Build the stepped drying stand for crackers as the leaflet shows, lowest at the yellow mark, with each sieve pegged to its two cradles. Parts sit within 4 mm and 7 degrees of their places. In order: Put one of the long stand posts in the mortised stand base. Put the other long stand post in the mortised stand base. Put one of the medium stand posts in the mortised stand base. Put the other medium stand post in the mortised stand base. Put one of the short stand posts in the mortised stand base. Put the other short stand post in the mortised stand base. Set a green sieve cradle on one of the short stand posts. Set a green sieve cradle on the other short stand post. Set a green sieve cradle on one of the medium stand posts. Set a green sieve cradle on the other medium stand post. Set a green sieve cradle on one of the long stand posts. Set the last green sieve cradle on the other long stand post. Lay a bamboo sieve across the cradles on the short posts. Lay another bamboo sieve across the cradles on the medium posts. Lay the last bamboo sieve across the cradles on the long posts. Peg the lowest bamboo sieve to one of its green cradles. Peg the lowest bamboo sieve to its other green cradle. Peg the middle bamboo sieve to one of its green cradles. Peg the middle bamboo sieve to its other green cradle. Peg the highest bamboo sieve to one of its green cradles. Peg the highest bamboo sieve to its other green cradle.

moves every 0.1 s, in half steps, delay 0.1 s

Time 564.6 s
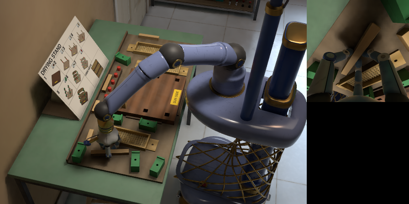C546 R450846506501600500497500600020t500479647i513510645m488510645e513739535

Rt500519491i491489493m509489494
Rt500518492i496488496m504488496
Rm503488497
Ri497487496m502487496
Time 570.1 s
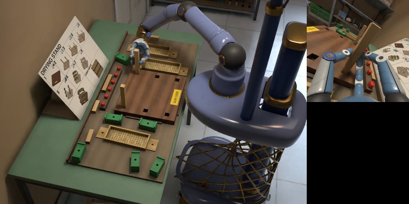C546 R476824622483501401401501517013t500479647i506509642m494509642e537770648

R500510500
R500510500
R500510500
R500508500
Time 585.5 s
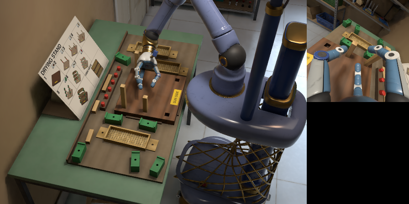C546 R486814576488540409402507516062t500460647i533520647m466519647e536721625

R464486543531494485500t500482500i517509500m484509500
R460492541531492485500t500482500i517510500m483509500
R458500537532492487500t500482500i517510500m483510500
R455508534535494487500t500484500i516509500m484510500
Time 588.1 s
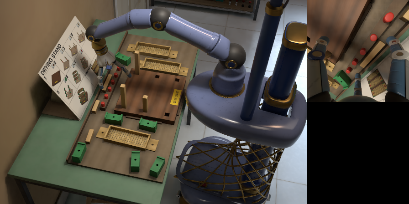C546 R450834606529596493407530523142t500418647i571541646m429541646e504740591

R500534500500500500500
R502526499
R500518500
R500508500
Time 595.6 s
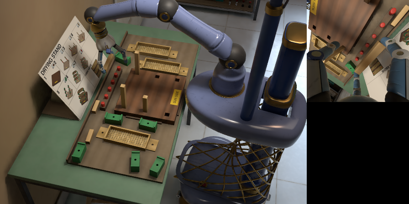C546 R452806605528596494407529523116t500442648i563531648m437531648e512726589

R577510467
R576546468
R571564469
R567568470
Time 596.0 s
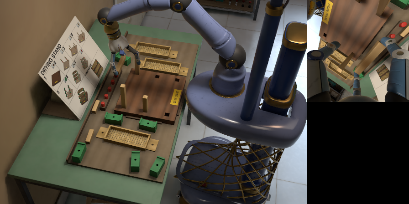C546 R468807598528596494407529523116t500442648i563531648m437531648e523712585

R565570471
R564570472
R557564477
R545556480
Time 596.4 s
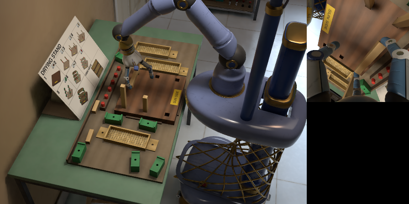C546 R483822592529595493407530523116t500442648i563531648m437531648e526709583

R530546486
R519536492
R509518496
hold
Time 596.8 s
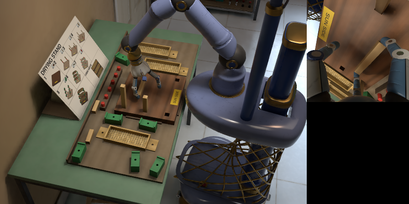C546 R490833588529595493407530523116t500442648i563531648m437531648e524711583

hold
hold
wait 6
R500504500
R500508500
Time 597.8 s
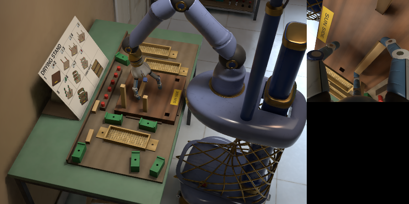C546 R491833588529595493407530523116t500442648i563531648m437531648e524711583

R498508501
R500508503
R501506502
Re497500495
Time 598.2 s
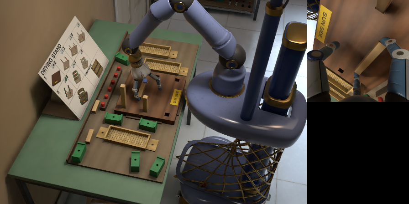C546 R490835588529595493407530523116t500442648i563531648m437531648e523712583

R500500500
hold
hold
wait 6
R501498502t500498500i489497502m511497502
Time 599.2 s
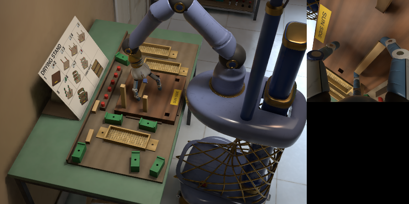C546 R490835588529596493407530523116t500442648i563531648m437531648e523711582

Rt500489501i497502502m503502502
Rt500482500i505507500m495507500
Rt500481499i508508499m492509499
Rt500487498i507509498m493509498
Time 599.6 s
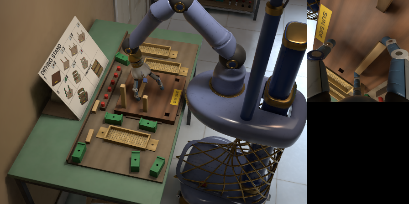C546 R491835589529595493407530523131t500428649i566535648m434535648e523711582

Ri503505498m496505498
Rt500498499i500502499m499502499
hold
hold
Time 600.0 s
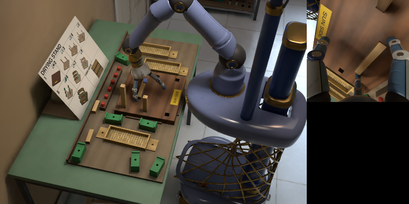C546 R491835589529595493407530523142t500419647i570541646m429541646e523711582

hold
R499498498
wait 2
R502500499
hold
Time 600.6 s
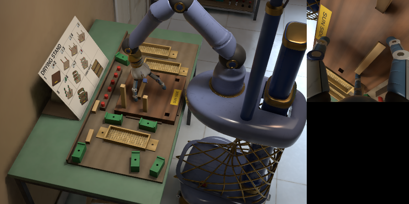C546 R490835588529595493407530523142t500419647i570541646m429541646e523711582

R500500500
R500490500
R500472500
R496458498501500504500
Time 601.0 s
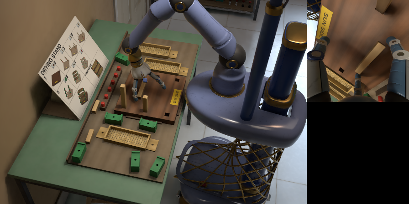C546 R490833588529595493407530523142t500419647i570541646m429541646e523711582

R485458496502500516500
R474468491506500525500t500506499i495497500m505497500
R465480488506500530500t500511499i490494500m510494500
R466496487507500527500t500512500i489494500m511494500
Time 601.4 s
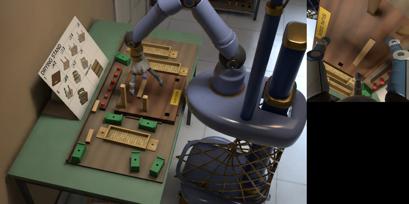C546 R486826587515599496404516524140t500422647i567539647m432539647e531705580

R474512491505500524500t500509500i490494500m510494500
R484516494502500516500t500507500i490494500m510494500
Rt500505500i489494500m510494500
R498502501501500502500t500505500i490494500m510494500
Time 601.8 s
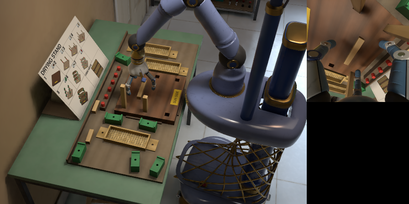C546 R480828585501600499403501524111t500435647i554531647m445532647e533703579

Rt500506500i490494500m510494500
R500500500t500508500i490494500m510494500
Rt500509500i490494500m510494500
Rt500509500i490494500m510494500
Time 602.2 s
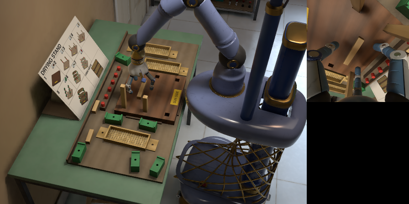C546 R480828585501600500403501524087t500443647i542524647m457525647e533703578

Rt500509500i490494500m510494500
Rt500508500i490494500m510494500
Rt500511500i494497500m510494500
Rt500512500i496498500m505497500
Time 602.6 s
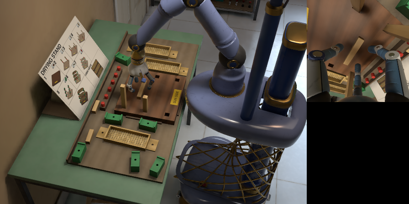C546 R480828585501600500403501524062t500454647i530517647m469518647e533703578

Rt500512500i497498500m504498500
Rt500502500i498499500
Rt500503499i493496498m507496498
Rt500502500i499499500m501500500
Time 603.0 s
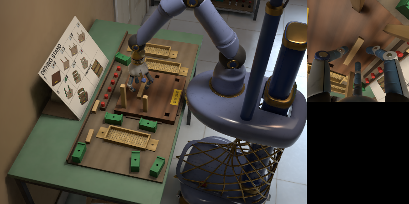C546 R480828585501600500403501524049t500464647i527516647m474515647e533703578

Rt500505500
hold
R500506500i498499499m502499499
R498522501501500502500t500502500i500501500m499500500
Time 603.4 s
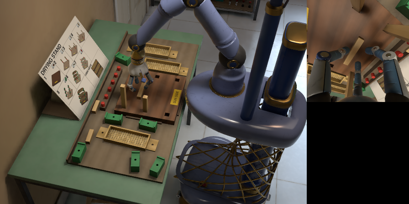C546 R480828585501600500403501524044t500469646i526515646m475515647e533703578

R498534501
R500534500i501501501
R500530500t500504500i497498500m503498500
R500524500t500509500i492495500m509495500
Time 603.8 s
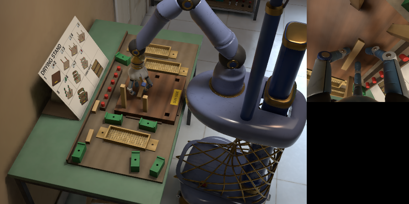C546 R480835586500600500403500524043t500470646i525515647m474515646e529706579

R500514500t500512500i490494500m510494500
R503506500t500512500i490494500m510494500
Rt500503499i496497499m503498499
R500500500t500506496i493494495m507494495
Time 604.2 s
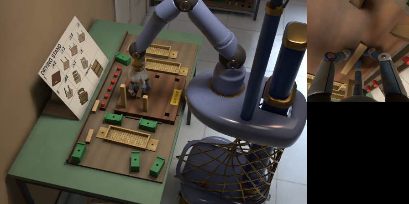C546 R480838586500600500403500524025t500479648i517512647m483511647e527708579

Rt500512492i487489490m514489490
Rt500517492i486488490m515488490
Rt500517492i491490494m510490493
Rt500519491i495490496m505489496
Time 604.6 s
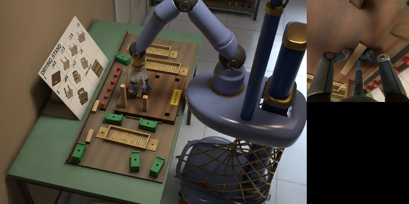C546 R480838586500600500403500524014t500478646i508509642m492509642e527708579

Rt500518492i498489497m503488497
Ri498488497m502488496
hold
R500492500498502501500i499488497m501487496
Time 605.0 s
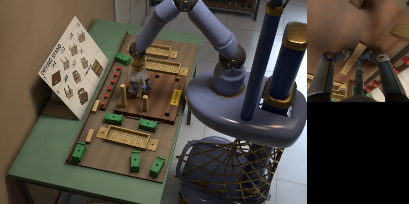C546 R480838586500600500403500524014t500478646i508509642m493508643e527708579

R501470502
R503456505491500501500t500519491i500487497m500486496
R507458510478498503500
R510466517469498505500i501487497m499486497
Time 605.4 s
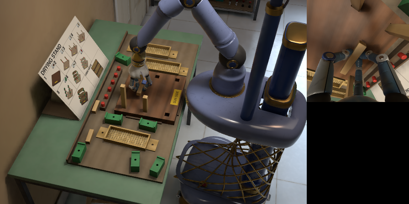C546 R481831586499600495403500524014t500478647i508508643m492508643e531705581

R512470524465498505500
R513472525463498507500i503487498m498486497
R515476528461498508500
R516480530461498508500
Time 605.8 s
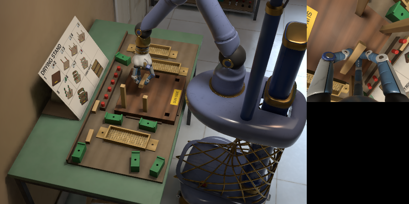C546 R483824590494595469403501523014t500477647i508508643m492508643e538703594

R518482532463498507500
R519484533463500507500
R517486534463500507500t500520490
R519488533463498507500
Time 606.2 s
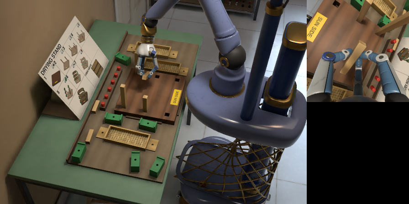C546 R487820596489583445402502522014t500477647i508508643m492507643e543706608

R519490533463498507500
R520492532463500507500
R520492532463500507500
R520492532464498508500
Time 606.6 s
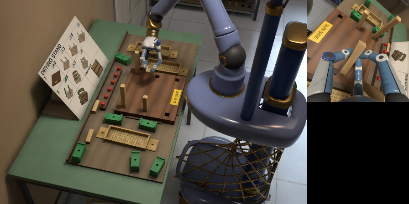C546 R491817603485563424402502521014t500477647i508508643m492507643e545713622

R519494533464498508500
R519498533463500507500
R522500534463500507500
R520504532463498507500
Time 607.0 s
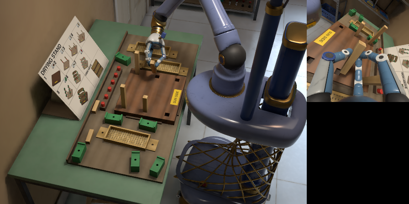C546 R496815610483540410402502520014t500477647i508507643m492507643e548724635

R519510531463498507500
R517520527466500507500
R513528518467500506500
R507528510473500504500
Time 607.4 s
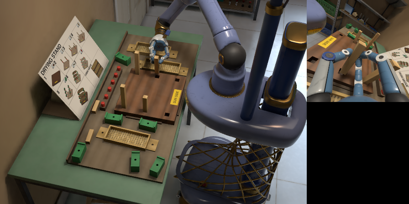C546 R500818616482513403402501519014t500477647i508507643m492507643e550741646

R502516503487500502500
hold
hold
hold
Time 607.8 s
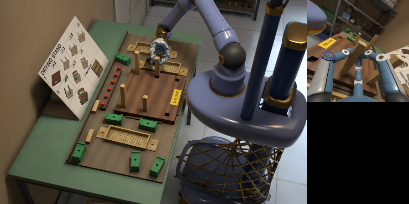C546 R500820617482504402402502518014t500477647i508507643m492507643e549751650

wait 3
R500502500498502501500
R499504498493502505500
R500506497493500505500
R500510497497500502500
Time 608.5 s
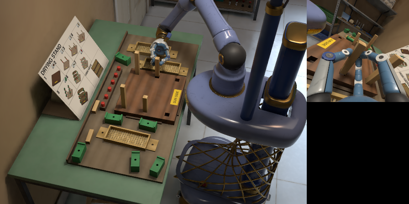C546 R500821616481502402402500519014t500477647i508507643m492507643e550752651

R500512500
R500510500
R500510500
R500510500
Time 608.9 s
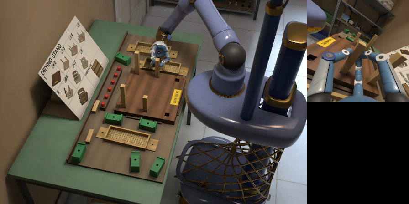C546 R500823616481500402402500519014t500477647i508507643m492507643e549755651

R500510500
R500510500
R500510500
R500510500
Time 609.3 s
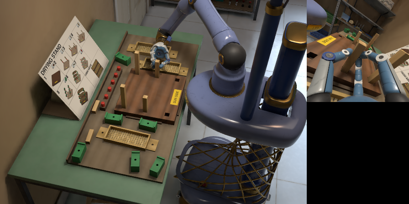C546 R500825616481500402402500519014t500477647i508507643m492507643e549757652

R500510500
R500510500
R500510500
hold
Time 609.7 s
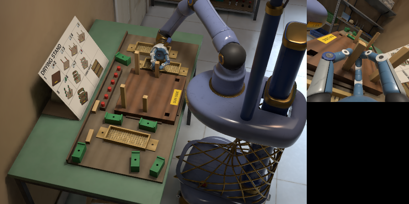C546 R500828616481500402402500519014t500477647i508507643m492507643e549759652

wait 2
R500502500t500513494i501493498m501496499
R500500500t500502499i500499500m500499500
Rt500499500i501500500m499500500
Rt500499500i502501500m498500500
Rt500499500m497501500
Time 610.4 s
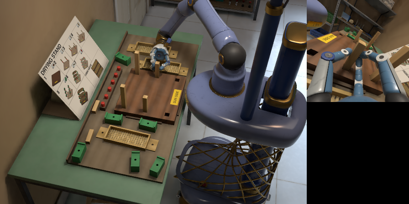C546 R500828616481500402402500519017t500475647i509508643m492508643e549759652

Rt500498499i503501500m497501500
Rt500493500i512505502m488505502
Rt500493500i513506503m486506503
Rt500496500i511505503m488505503
